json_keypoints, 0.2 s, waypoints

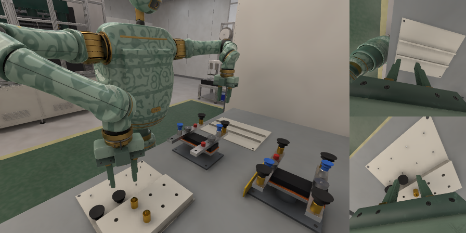R 418 -344 65, -1 0 -100, 37 93 0, 46. L 366 270 151, 0 0 -100, 100 1 0, 37. Base. Camera 754 -508 393, -63 67 -38, 72 69 2
{"right": {"points": [418.6, -344.0, 185.4, 405.6, -374.2, 65.4, 430.1, -313.3, 65.4]}, "left": {"points": [366.6, 269.9, 270.7, 394.8, 270.6, 150.6, 338.0, 270.3, 150.7]}, "base": [0.0, 0.0, 0.000]}

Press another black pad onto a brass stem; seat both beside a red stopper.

{"right": {"points": [420.9, -363.2, 169.5, 409.4, -393.8, 49.4, 432.2, -332.3, 49.5]}, "left": {"points": [366.7, 270.1, 270.5, 394.9, 270.9, 150.5, 338.1, 270.5, 150.6]}}
